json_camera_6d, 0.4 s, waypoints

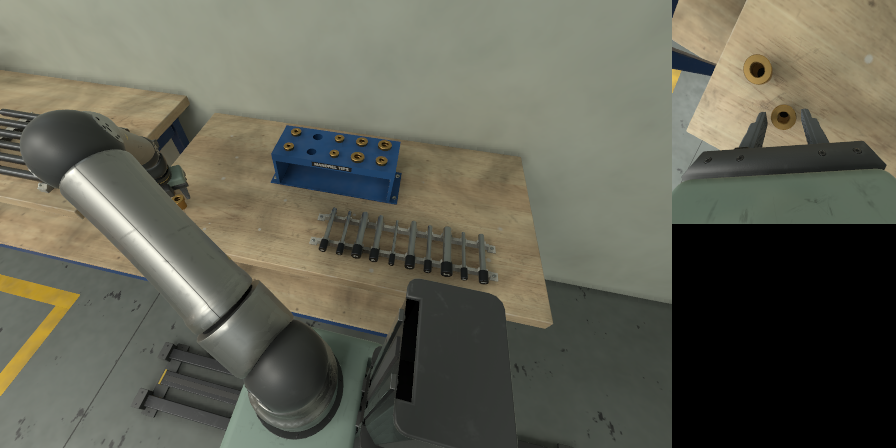R -479 -79 911, -10 38 92, 92 -32 23, 49. Base. Camera 727, 0 -60 -80
{"arm": {"position": [-0.479, -0.079, 0.911], "rotation": [-0.380, -0.867, 0.322, 0.920, -0.316, 0.234], "gripper": 0.049}, "base": [0.000, 0.000, 0.000]}

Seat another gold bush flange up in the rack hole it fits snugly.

{"arm": {"position": [-0.479, -0.078, 0.912], "rotation": [-0.380, -0.868, 0.321, 0.919, -0.316, 0.235], "gripper": 0.009}, "base": [0.000, 0.000, 0.000]}
